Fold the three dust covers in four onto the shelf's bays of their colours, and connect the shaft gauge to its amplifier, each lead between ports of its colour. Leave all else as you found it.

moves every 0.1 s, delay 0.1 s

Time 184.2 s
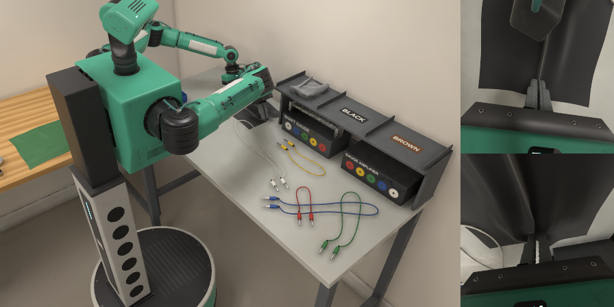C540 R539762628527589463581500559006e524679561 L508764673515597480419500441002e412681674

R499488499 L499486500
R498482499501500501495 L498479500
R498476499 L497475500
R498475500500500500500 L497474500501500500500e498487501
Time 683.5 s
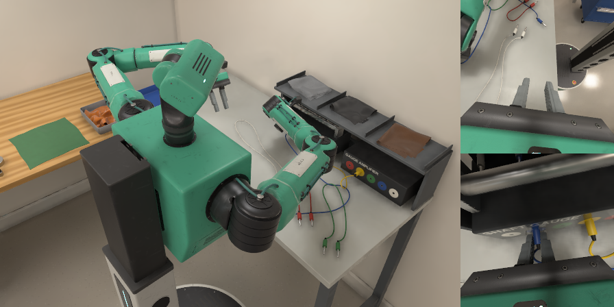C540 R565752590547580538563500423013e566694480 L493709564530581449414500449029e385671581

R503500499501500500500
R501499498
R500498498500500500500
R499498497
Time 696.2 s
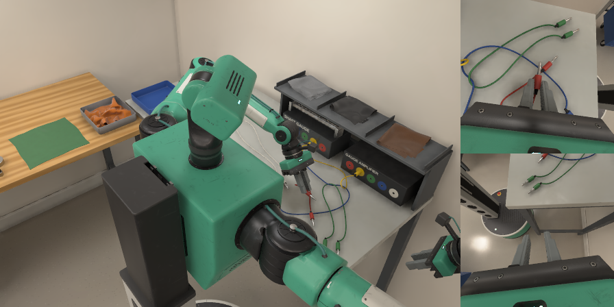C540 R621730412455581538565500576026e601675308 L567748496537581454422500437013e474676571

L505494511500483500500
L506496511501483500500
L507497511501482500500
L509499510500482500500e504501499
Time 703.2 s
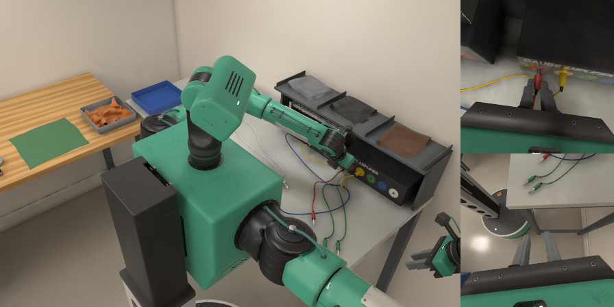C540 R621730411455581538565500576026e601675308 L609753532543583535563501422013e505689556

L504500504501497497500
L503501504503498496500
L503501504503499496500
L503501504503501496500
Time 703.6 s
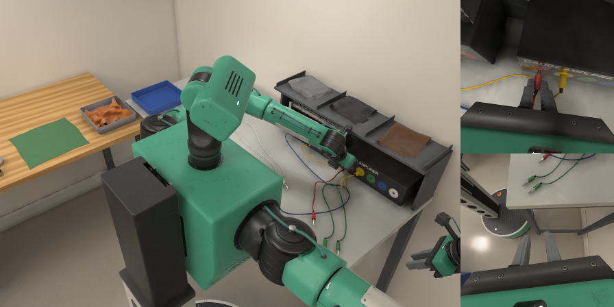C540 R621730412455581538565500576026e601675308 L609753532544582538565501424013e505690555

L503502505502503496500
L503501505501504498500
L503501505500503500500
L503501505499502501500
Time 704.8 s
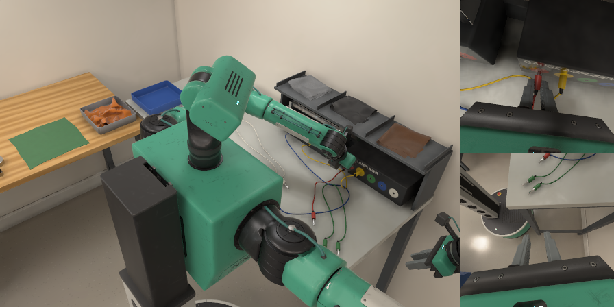C540 R621730412455581538565500576026e601675308 L609753533544582538565501424013e506689555

L503502505502503496500
L503501505501504498500
L503501505500503500500
L503501505499502501500
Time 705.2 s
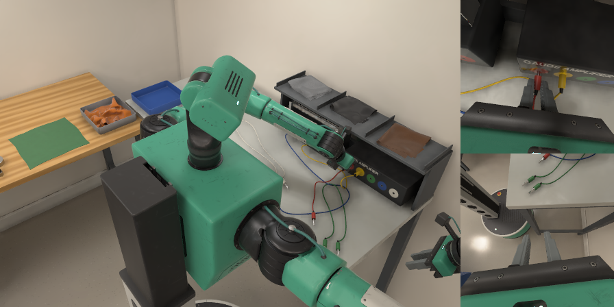C540 R621730412455581538565500576026e601675308 L609753533547580537562500421013e504689556

L503500505498501502500
L503500504500499500500
L504501504501497498500
hold
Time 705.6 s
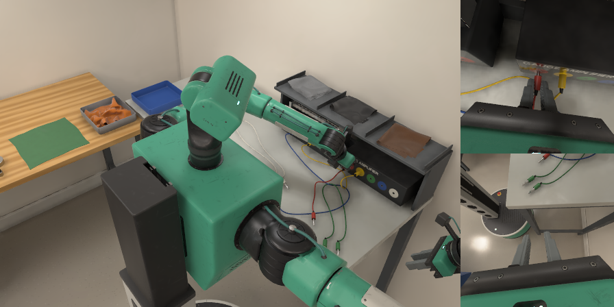C540 R621730412455581538565500576026e601675308 L609754533544582535562501421013e505689556

L503500504501499498500
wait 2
L504500505
L505501506
L506501506
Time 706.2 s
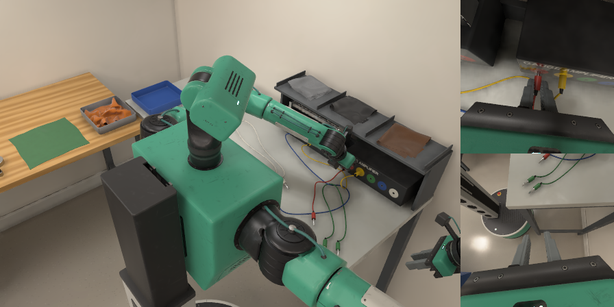C540 R621730411455581538565500576026e601675308 L609753533544582536563500422013e505689556

L507501507
L508501508
L508500508
L507500508501500498500
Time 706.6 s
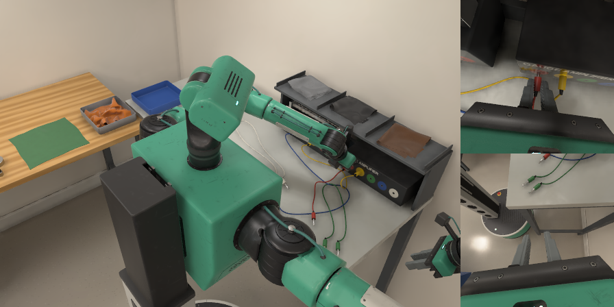C540 R621730411455581538565500576026e601675308 L610754533544583536563501422013e505689555

L507500507500500499500
L506500506500499499500
L503500503501499498500
L503500503502499497500
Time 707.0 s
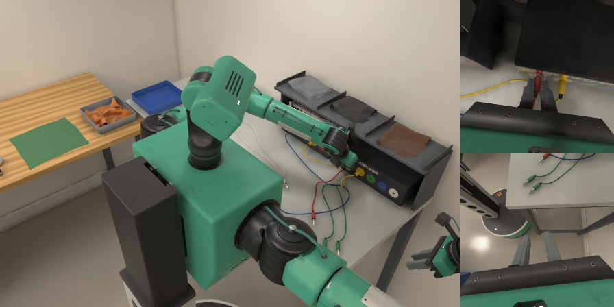C540 R621730412455581538565500576026e601675308 L611754534543583535563500422013e506689555

L503500503503499496500
L503501503502500497500
L503501504501501497500
L503501504501502498500
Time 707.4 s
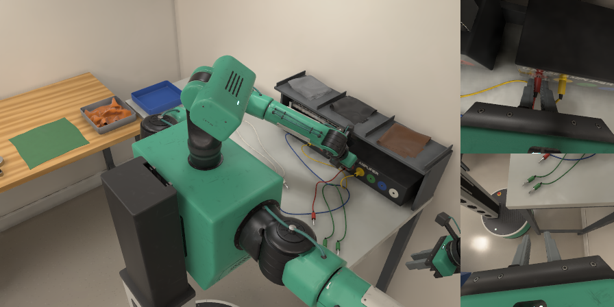C540 R621730412455581538565500576026e601675308 L611754534545581537564501423013e506689555

L503500504500502499500
L503500504500502500500
L502500504499501500500
L501500502500499500500
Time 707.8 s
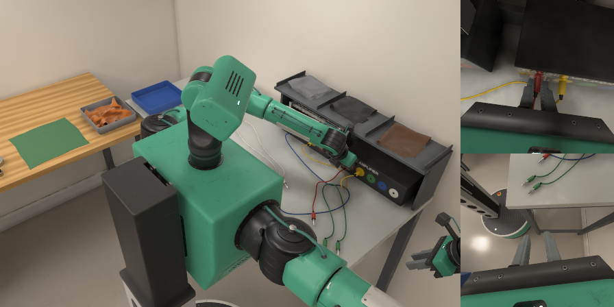C540 R621730412455581538565500576026e601675308 L612754535545582536562500421013e505689556

hold
L501500502501499499500
hold
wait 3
L501499502500500500500
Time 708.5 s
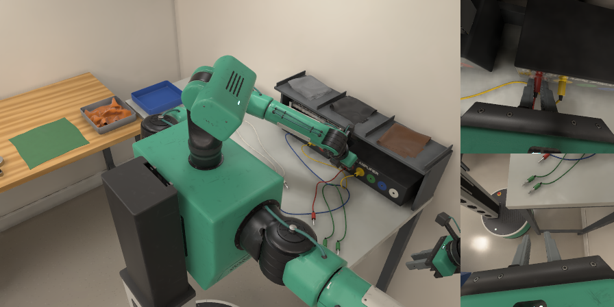C540 R621730412455581538565500576026e601675308 L612754535545582537563501422013e506689555

L499499501499500500500
L498499500499500500500
L497499500
L497499499e503496499
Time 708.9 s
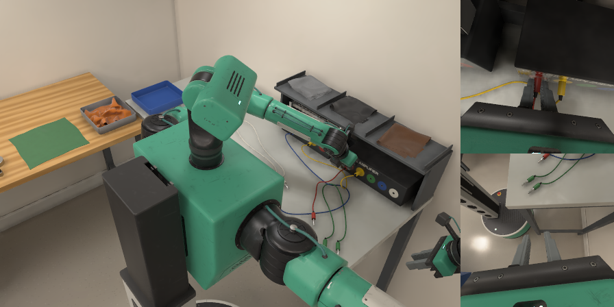C540 R621730412455581538565500576026e601675308 L612754535544582536563500422013e505689555

Le502498499
L496499498
hold
hold
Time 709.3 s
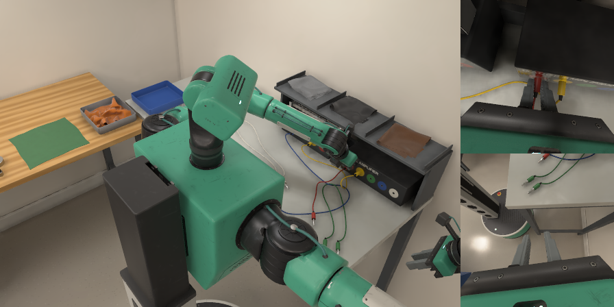C540 R621730412455581538565500576026e601675308 L612754535545582536563500422013e505689556

hold
L497499499
L498499500
L500499501
L501500502501500500500
L502500503501500499500
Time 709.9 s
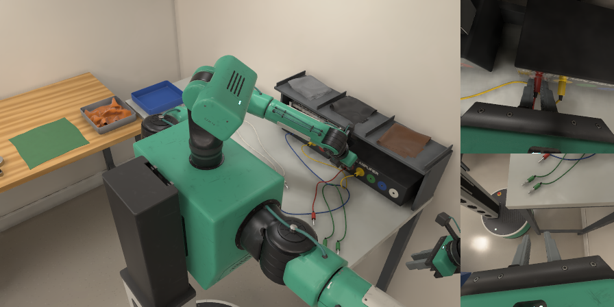C540 R621730412455581538565500576026e601675308 L612753535544582536563500422013e505689555

L503501504
hold
L502500503500499500500
L502500503
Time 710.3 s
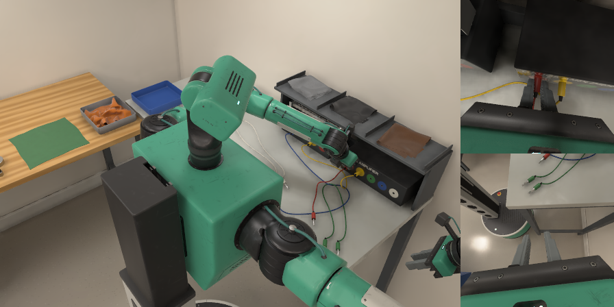C540 R621730412455581538565500576026e601675308 L612754535545582536562500422013e506689555

L502500503500498499500
L502500503501499498500
L502501503502499497500
L502501503502500497500
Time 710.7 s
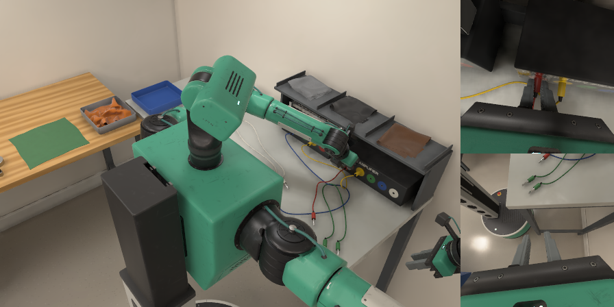C540 R621730412455581538565500576026e601675308 L612754535544582536564500423013e506689555

L502501503502501498500
L502501504501502499500
L502500504500502499500
L502500504499502500500
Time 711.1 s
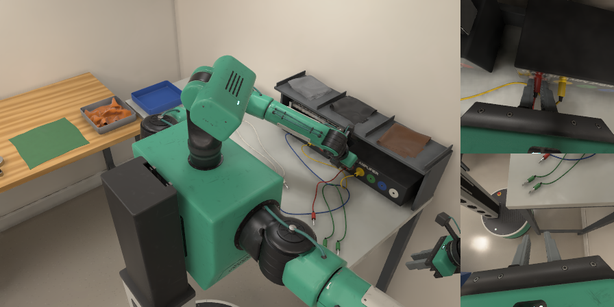C540 R621730411455581538565500576026e601675308 L612754535545581537563501422013e506689555

L502500504499501501500
L503500503500499500500
L503500503501498499500
hold
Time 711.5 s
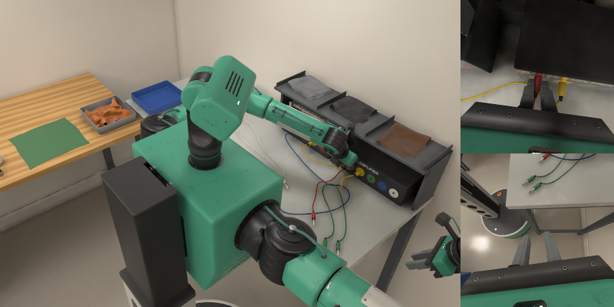C540 R621730412455581538565500576026e601675308 L612754535544582535562500422013e506689555

hold
L502500503501500498500
hold
L503500504
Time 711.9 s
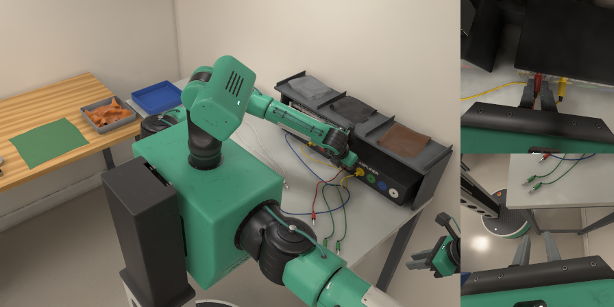C540 R621730412455581538565500576026e601675308 L612754535544582536563500422013e506689555

L503500504500500500500
L504500504500499500500
hold
L504500504501499498500
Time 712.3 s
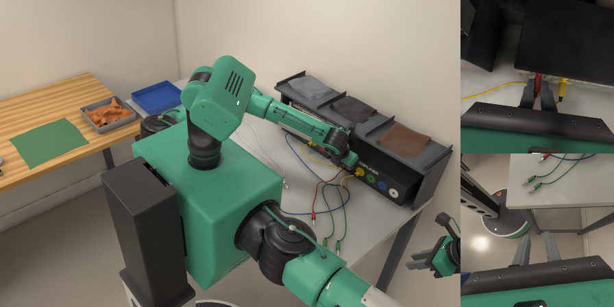C540 R621730411455581538565500576026e601675308 L612754535543583536563501422013e506689555

L504500504502499497500
L504500504502500496500
L504501504502501496500e500500500
L503501505e501498500
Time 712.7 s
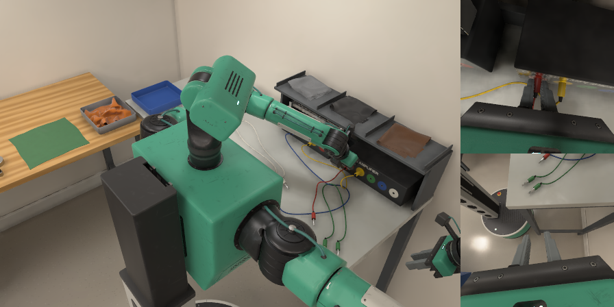C540 R621730412455581538565500576026e601675308 L612754535545581537563500423013e506689555

L503500505501502499500e500500500
L503500505500502500500e500501500
L503500505499501500500e502500499
hold
